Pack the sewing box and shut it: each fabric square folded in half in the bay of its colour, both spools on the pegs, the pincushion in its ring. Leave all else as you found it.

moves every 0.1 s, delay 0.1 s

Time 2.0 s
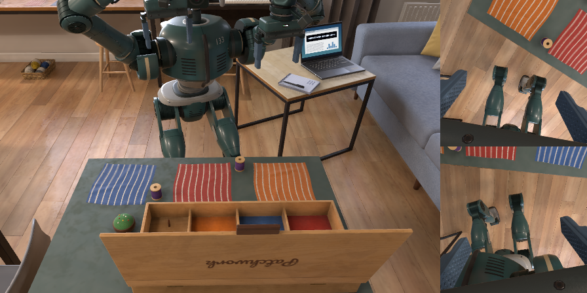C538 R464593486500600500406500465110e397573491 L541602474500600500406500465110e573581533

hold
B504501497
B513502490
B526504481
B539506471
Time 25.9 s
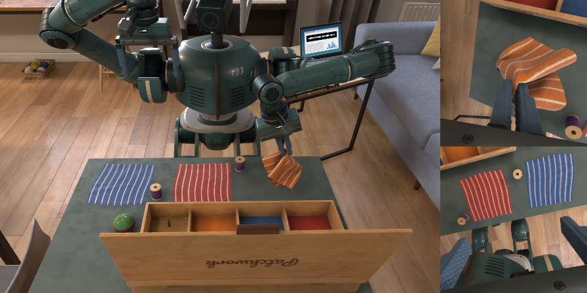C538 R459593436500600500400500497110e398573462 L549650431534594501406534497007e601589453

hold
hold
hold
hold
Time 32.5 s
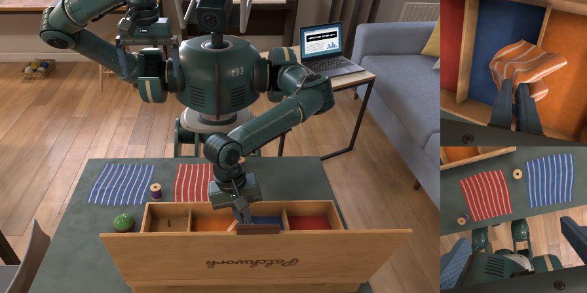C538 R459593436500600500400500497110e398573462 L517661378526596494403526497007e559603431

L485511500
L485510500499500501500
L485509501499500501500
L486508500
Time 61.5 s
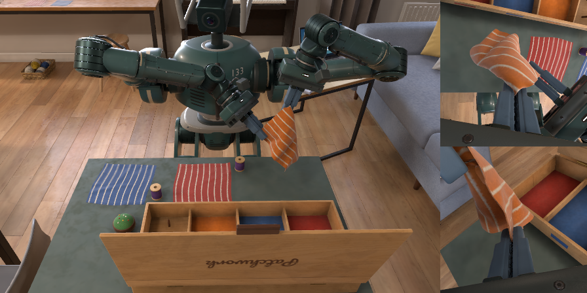C538 R533637432568559457447499415002e426583438 L545619435473596491404473506003e620599470

R502504496505495510500 L512513496499509501500
R502504496505495511500 L514515495499510500500
R502504496505495512500 L515516495498511500500
R503504495506495512500 L515517496498511501500
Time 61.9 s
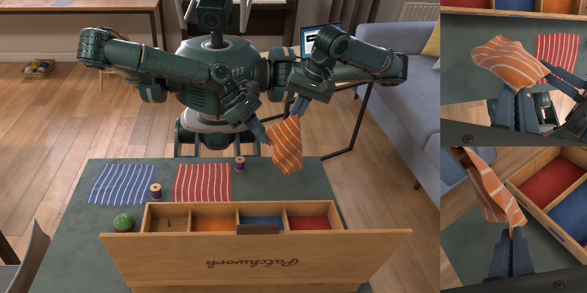C538 R534638431561571465453497412002e428578440 L550625433471595493406472520003e623604473

R504503495506494512500 L515518496498511501500
R504503495506494512500 L515519495498511501500
R503503495506494512500 L513518495498511501500
R503503496505494512500 L512516495498511501500
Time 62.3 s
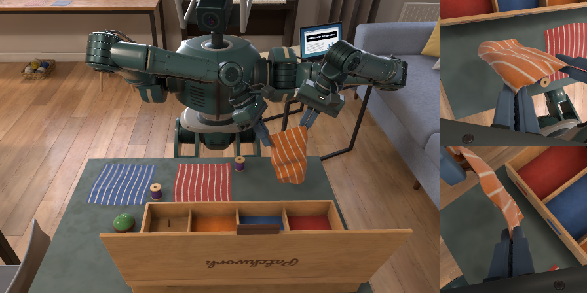C538 R535640428549584477461497408002e433580438 L556632431468595495411472535003e626611477

R504502497505495510500 L510514496498509501500
R505502497504496509500 L509513497498508501500
R504502497503496508500 L507511497499507500500
R503501497503497507500 L506509497499506500500
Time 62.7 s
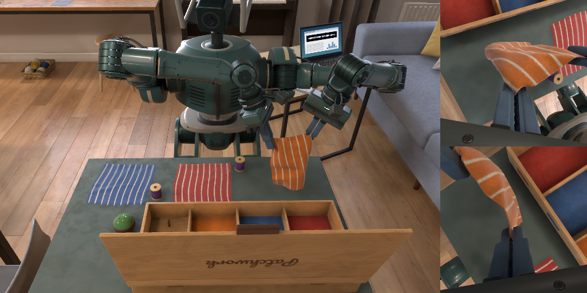C538 R537641427538591486468499405002e440583436 L561638430466594497417472548003e628615480

R503501497503498505500 L504507498499505500500
R503501498502498504500 L503505499499504501500
R502501499501498503500 L503504499500503501500
R501501499501499503500 L502504499500502500500
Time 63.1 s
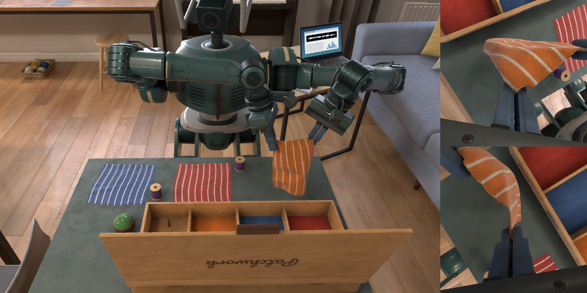C538 R538641426531594490471500404002e446585435 L562641429466594499420472554003e629616481

hold
hold
R500500500 L500500500
hold
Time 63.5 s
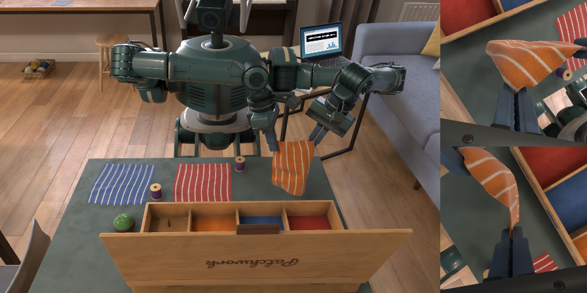C538 R538641426529595491472500404002e447585435 L563642429466594499421472554003e629617481

hold
hold
hold
hold
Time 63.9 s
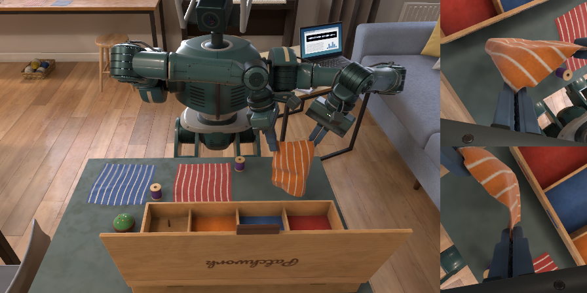C538 R538641426529595491472500404002e447585435 L563642429466594499421472554003e629617481

hold
hold
hold
hold
hold
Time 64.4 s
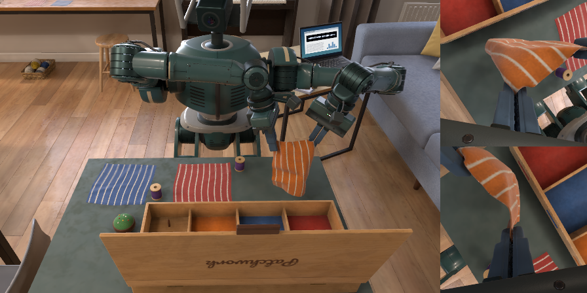C538 R538641426529595491472500404002e447585435 L563642429466594499421472554003e629617481

L500500500500501500500
hold
hold
R500499503501500500500 L500499503
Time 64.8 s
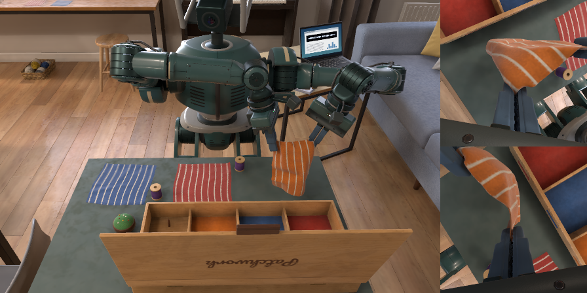C538 R538641426529595491472500404002e447585435 L563642429466594499421472555003e629617481

R500498508502500500500 L500499507502500500500
R500497511503499500500 L500499511503500500500
R500497512503499500500 L500499512503500501500
R500497512503500500500e500496503 L500499513503500501500
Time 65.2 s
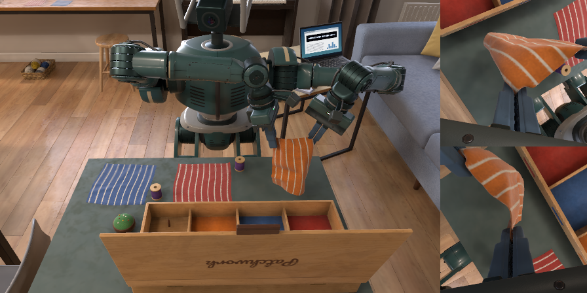C538 R538640429530595494472503404002e447585435 L563642432466594502421470554003e629617482

R500497513503500500500 L500500513504500500500e501496506
R500498514504500500500 L499500514504500500500e501496506
R499498514504500500500 L499500514504500500500e502500506
R499498514504500500500 L499501515504501500500
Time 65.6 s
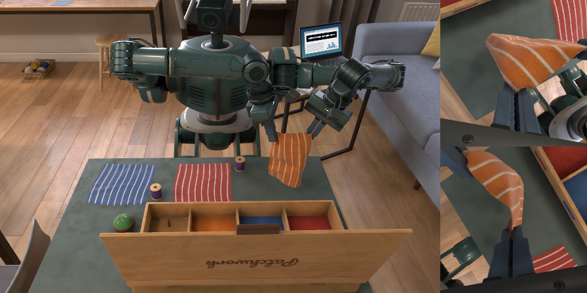C538 R538639435529596499472507404002e447583436 L562642438465594506421467552003e630616485

R500497515505500500500 L499500515504501500500
R500497516505500500500 L500500517505500500500
R500498518505500500500 L500501518506500500500
R500498519506500500500 L499502518506500501500
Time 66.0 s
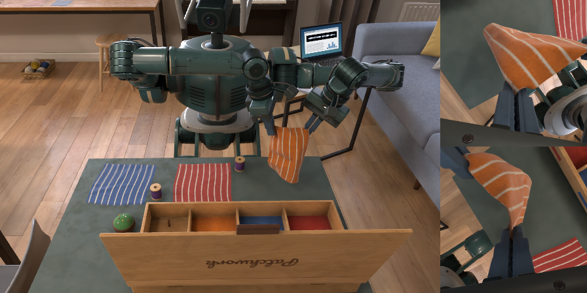C538 R538638441529596505472513405002e447584436 L562642444465593513421464550003e630617487

R500498520507500500500 L499502519506500500500
R500498522507499500500 L500502522507500500500
R500498525509499500500e502501500 L499503525509500500500
R501499527510500501500 L499505527510500501500
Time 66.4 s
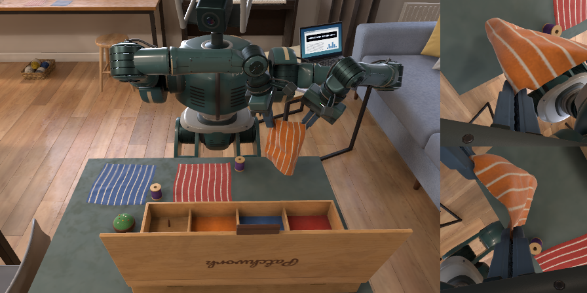C538 R538637450529595514472522407002e447584435 L562643453465591521421459546003e631618490

R501500527510500501500 L499507527510500501500
R501503523508500500500 L499508522508500500500
R500506515506500500500 L499509515506501500500
R499513507 L499514507
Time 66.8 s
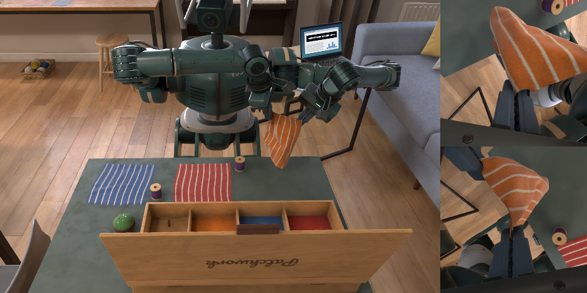C538 R538638460528592526472534410002e448586435 L561646463465588532422453541003e632621495

R500522501 L500520501
R500527498 L501523497
R500527495e500510494 L501523496500499500500
R499525492e500509495 L501521493
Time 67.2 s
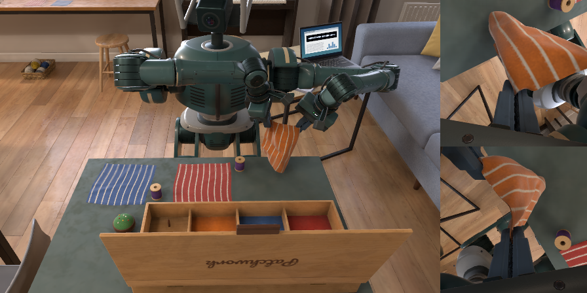C538 R538647461528592527472535411002e449590433 L561654464465587534422452541003e632622496

R499523488e499510495 L501518489499500500500
R499520484499500499500 L501515484
R500519481 L501514480499500500500
R500518480499500500500 L500513479498500500500
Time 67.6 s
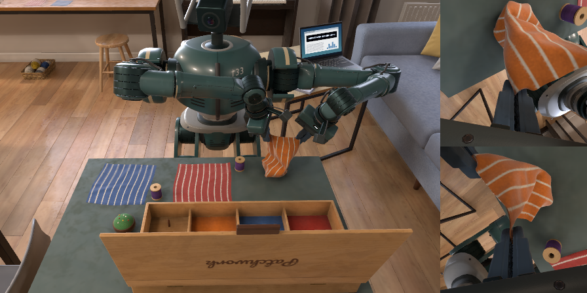C538 R538656455529592527472535411002e449594430 L562661458465587534422452540003e632623495

R500518478498500500500 L501512478
R500516479 L501511479498500500500
R500516480498500500500 L500512480498500500500
R501515482498500500500 L500512481497500500500e497498490
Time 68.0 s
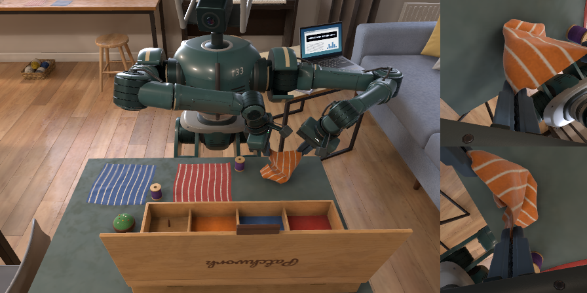C538 R538664446529592525472533410002e448599428 L562667449465588532422453542003e631623489

R501515483497500500500 L501511482497500500500
R500514483497500500500 L501509483497499500500
R500513484497500500500e502503499 L500510484497500500500
R500512484497500500500 L500509485497500500500
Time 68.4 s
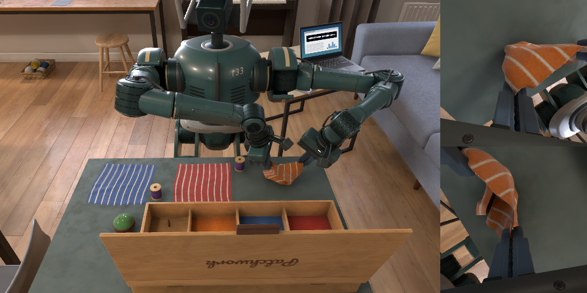C538 R538670439529593522472530409002e449603427 L562671442465589528422455543003e630623484

R501511485497500500500 L500509486497500500500
R500511486497500500500 L500509486497500500500
R500510487497501500500 L500509486497500500500
R500509487497501500500 L500509487497500500500
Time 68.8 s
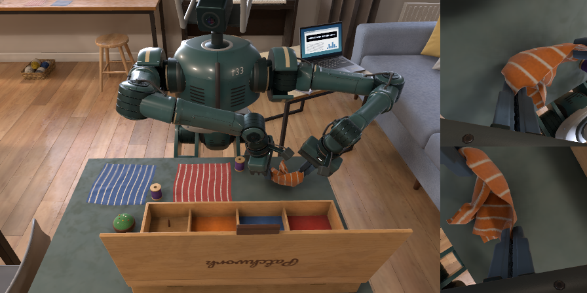C538 R538675433528594517472525407002e450605427 L562675436465590525422457545003e629624481

R500509488497500500500 L500509488497500500500
R500509489497500500500 L501509489497500500500
R500508490497500499500 L501509489497500500500
R500508490497500500500 L500508491497500500500
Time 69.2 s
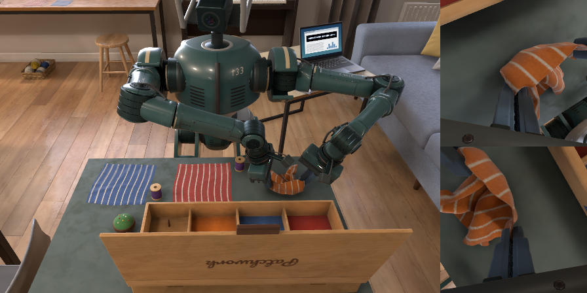C538 R538679428529595513472522407002e450606426 L563679431465591521422459547003e628624478

R500507490497500500500 L500507491497500500500
R501507491497500500500 L500507491497500500500
R501507491497500500500e501502500 L500507491497500500500e499510498
R500506494e502499501 L500506493497500500500e499511500
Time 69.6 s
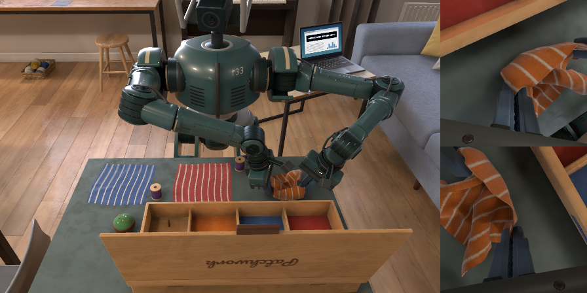C538 R539682424529595509472518406002e451608426 L563682427465592517422461549003e628625477

R500503497499500500500e501498501 Le499506501
hold
hold
hold
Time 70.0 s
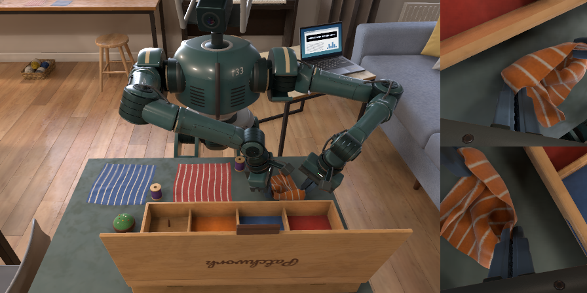C538 R539683423529595508472516405002e451608426 L563683425465592515422462549003e628628477

hold
hold
L503495500500500500522
L505491501500500500524e501503504
L507488501e502507506
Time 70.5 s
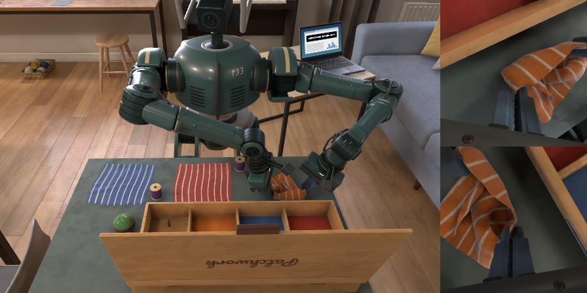C538 R539683423529595508472516405002e451608426 L563682425465592515422462549010e628628477

L508488501500500500514e501509505
L508486500e501506504
L507486500e501502503
L505485500500499500500e500500501
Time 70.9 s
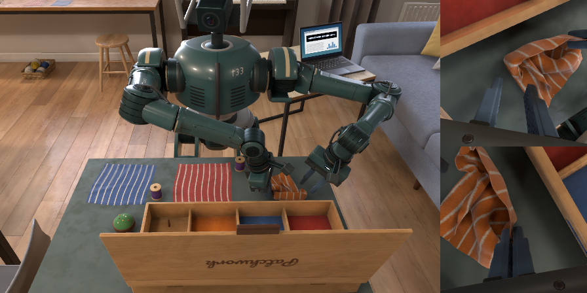C538 R539683423529595508472516405002e451608426 L567676426465592515422462549028e628631479

L503484500500498499500
L501484503499496497500
L501484505498493496505
L501484509497489494500
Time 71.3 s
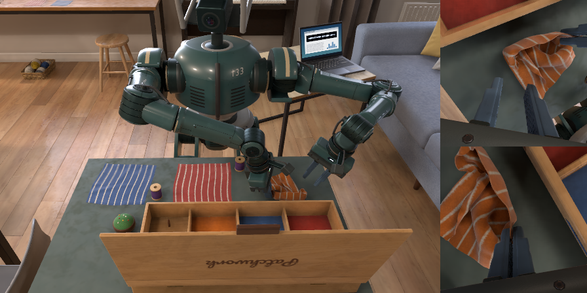C538 R539683422529595508472516405002e451608426 L568670427467594512419465546029e629630480

L502485511496487493497
L501486513496486492500
L501488515497485493500
L500490515499486494500
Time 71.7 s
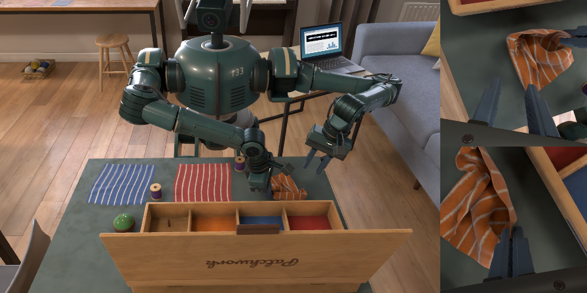C538 R539683423529595508472517405002e451608426 L568664432476597502408476531030e630627485

L499491516501488496500
L497493516502490497500
L496495517501491497500
L495495516501492497500
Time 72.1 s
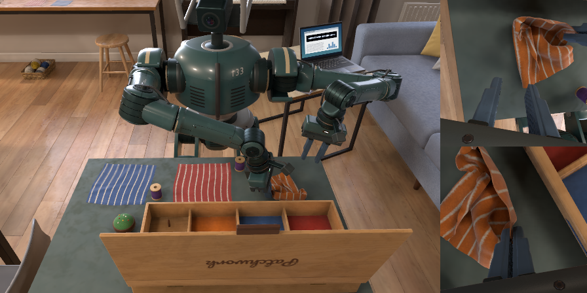C538 R539683423529595508472517405002e451608426 L568660438482598499403482514030e631626488

L494495516502492498500
L494497515502493499500
L494498514502494499500
L494499514502494499500
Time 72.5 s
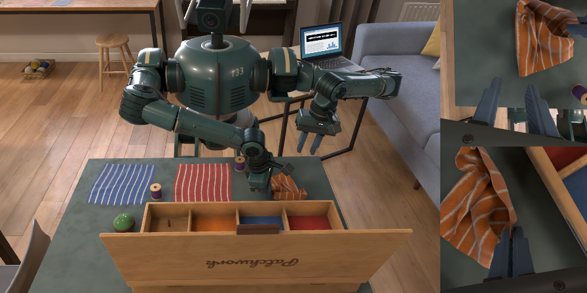C538 R539683423529595508472516405002e451608426 L565658445485599499401485503030e631625489

L495499513502495499500
L498499508
L499500503500499500500
hold
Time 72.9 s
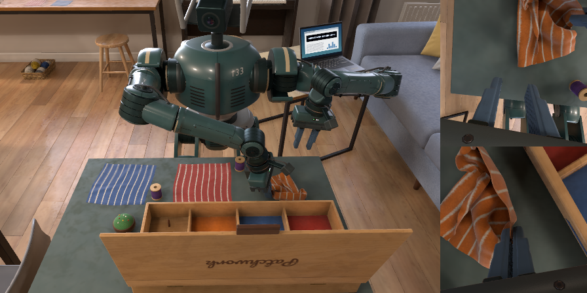C538 R539683423529595508472516405002e451608426 L564658449486599500401486497030e631624489

hold
R500499500500500497500 L498502495499502503494
R500497500500500494500 L495504491498504507487
R500496500500500491500 L493506489497505509500
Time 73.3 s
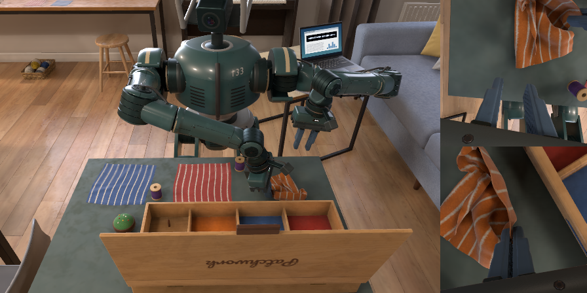C538 R539683423532595508472517405002e451608426 L563659448483599499401483499022e632625490

R500496500500500490500 L492508489496505510493
R500496500500500489500 L489510489495506511500
R500496500501499489500 L487512489495507512497
R500496500501499491500 L484515490495507513500
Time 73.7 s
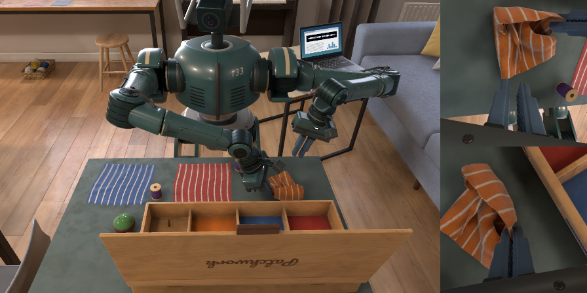C538 R539681423545589508475521406002e443610425 L559662443468595495405468508006e632626494

R500497500500500493500 L482518491495507514500
L479520495494508514500
R500500500500500498500 L478521498493509514500
R500500500 L476522499492508512500
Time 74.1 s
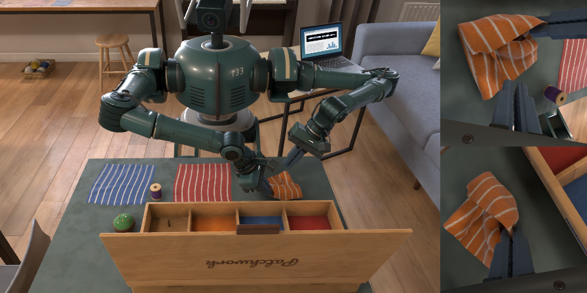C538 R539680423552585509477524406002e438612424 L551670440449586493415452522005e632627496

L476522499491507510500
L480522499493504507500
L486521499496502504500
L490520499
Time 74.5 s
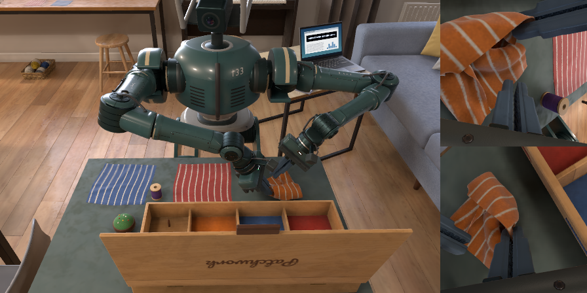C538 R539680423553584509478524406002e437613424 L542680440438578489424444534005e632630495

L494518499
L497511500
hold
hold
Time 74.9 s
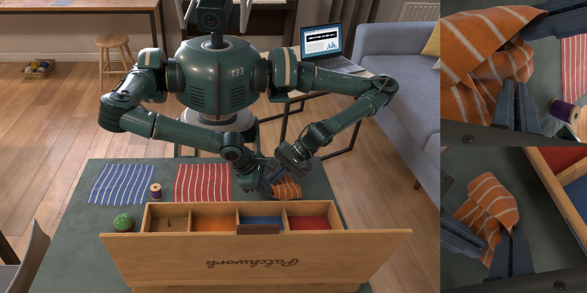C538 R539680423553584509478524405002e438613424 L540685439437577488425444535004e632632493

L501503504503500499500
L501503508507499497500
L502503512510498496500
L503504515511498496500
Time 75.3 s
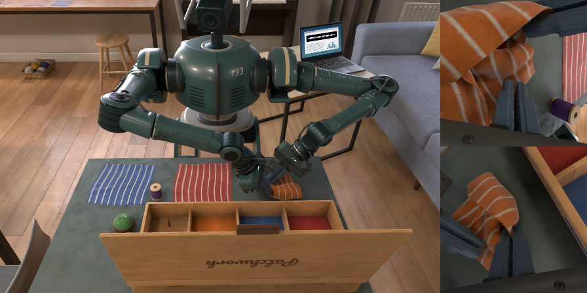C538 R539680423553584509477524406002e437613424 L540685440439579491423444531004e632632492

L504504516512498496500
L504504518513499495500
L505504519514498495500e499497495
L505503520515498495500
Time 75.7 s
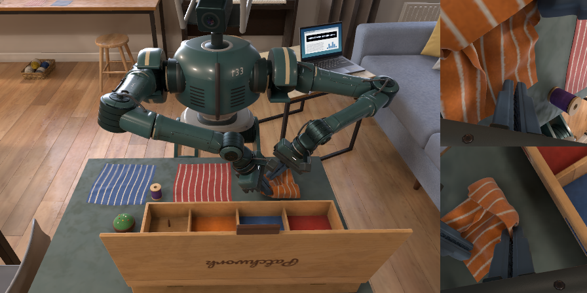C538 R539680423553584509478524406002e437613424 L541686446443582502420444520004e631633491

L505503520515498495500
L504503519514498495500
L504502517512497496500
L504502516511498496500
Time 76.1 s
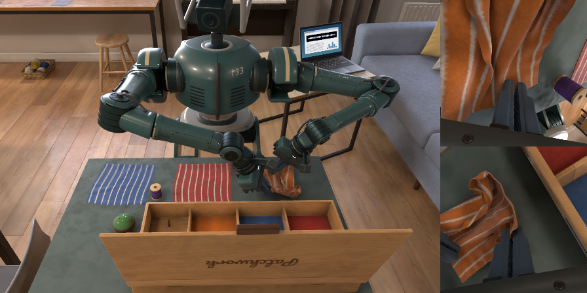C538 R539680423553584509478524406002e438613424 L543686453448584515416446507004e631632489

L503502514510498496500
L503502512509498497500
L502502509506499498500
hold
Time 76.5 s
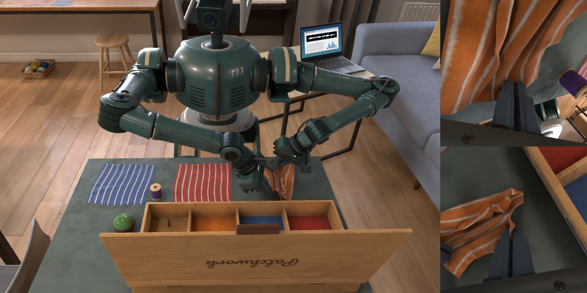C538 R539680423553584509478524406002e438613424 L544686457450583522414449498004e631632489

hold
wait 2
R500501500500500500514
R499502500
R498498500
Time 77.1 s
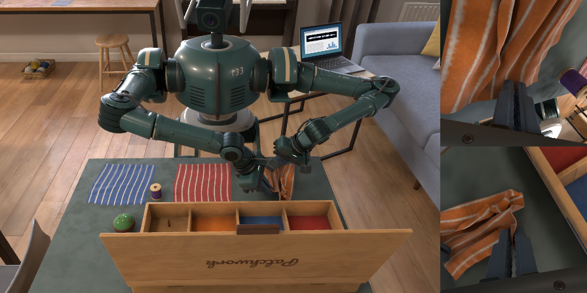C538 R539680423553584509478524405010e438613424 L544686457450584523414449498004e631632489

R496492500
R495486499
R495483499
R495482500499501501500
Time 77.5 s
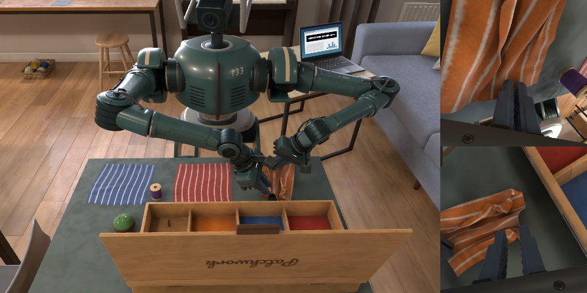C538 R537676423553584509478524405016e436611425 L544686457450584523414449498004e631632489

R495482501497501501496
R495484503494502501500
R495486504492503501497e498472508
R496488504490504501500
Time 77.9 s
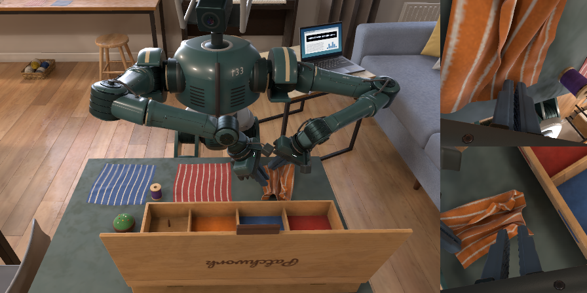C538 R535669423552585502475518405008e433605426 L544686457450584523414449498004e631632489

R497489504489504501500
R497491505490503501500
R497493504491503501500
R498496502
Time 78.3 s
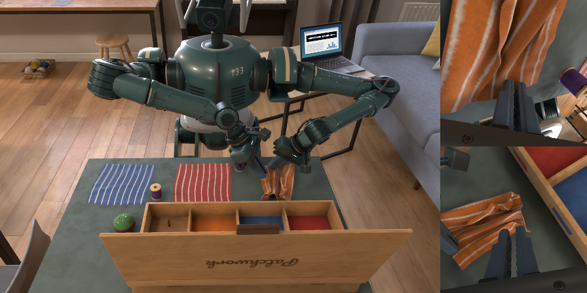C538 R533665425551585487470503405008e434593431 L544686457450583523414449498004e631632489

R500498501498501500503
R500500500499500500503
R500500500500500500497
hold
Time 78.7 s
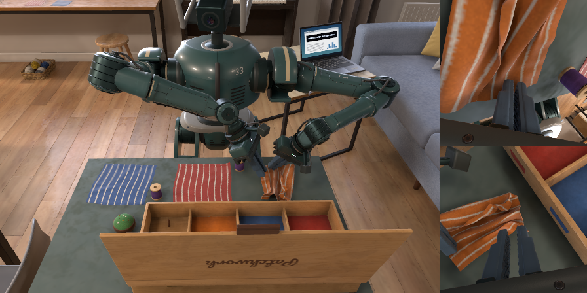C538 R533664425551585483469500405006e435589432 L544686457450584523414449498004e631632489

hold
hold
L501494503
L502485502
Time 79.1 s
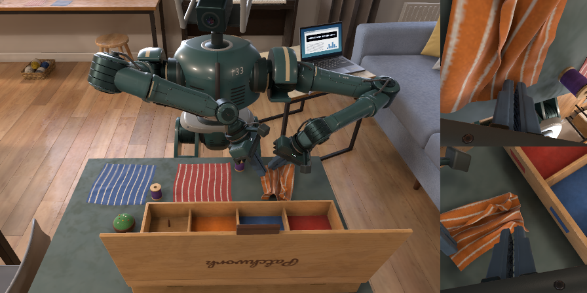C538 R533664425551585484469500405004e435590432 L544686457450583523414449498004e631632489

L504478499
L506475497500500498511
L510473495498499495500
L515473493496498492525
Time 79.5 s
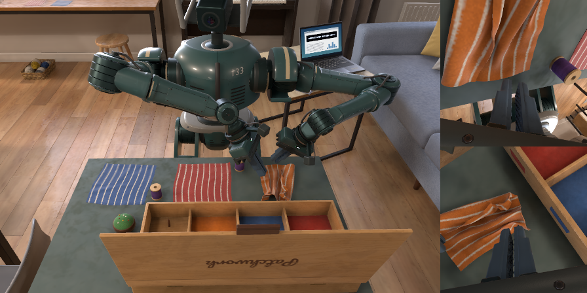C538 R533664425551585484469500405004e435590432 L546676457452585523413451497012e631630490

L519476490494497488500
L521479489492497486521
L520484489492497486500
L517489491493497488500
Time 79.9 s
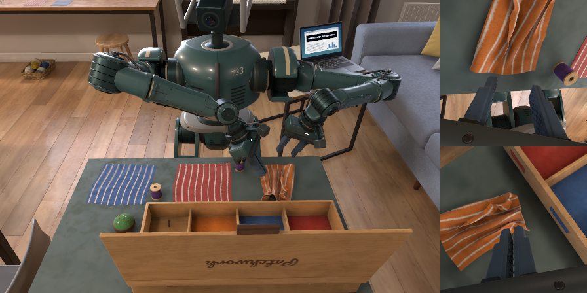C538 R533664425551585484469500405004e435590432 L554666453467593513406467498045e632627490

L510494494496498492500
L504498497
hold
L500500500
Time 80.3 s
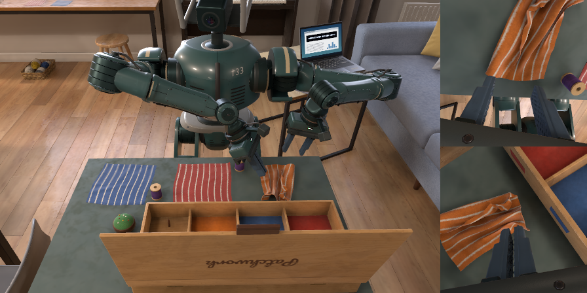C538 R533664425551585484469500405004e435590432 L558664451476597508403476496045e631626489

R499501500 L499501500500500500492
R494503502499499499500 L498503495499500499500
R488506503499498498500 L497506491497500498487
R485509505499498497500 L496509488496499497500
